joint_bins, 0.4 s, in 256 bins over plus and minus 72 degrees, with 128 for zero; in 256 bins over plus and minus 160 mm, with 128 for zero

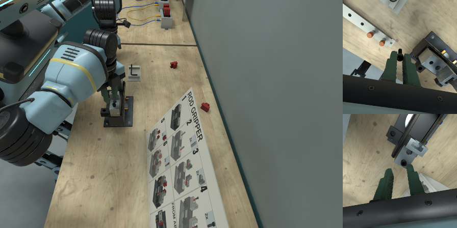R joints 141 31 -87 104 -69 100 -66, 457 -118 181, -1 -1 -100, 62 78 -2, 26. L joints 152 37 -98 117 -63 89 110, 410 133 170, 0 1 -100, 54 -84 0, 12. Torso joints 358. Base. Camera 644 -619 694, 5 65 -75, 100 3 9

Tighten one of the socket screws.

126 126 127 127 126 126 128 60 131 107 124 107 133 125 173 1 128 128 128 128
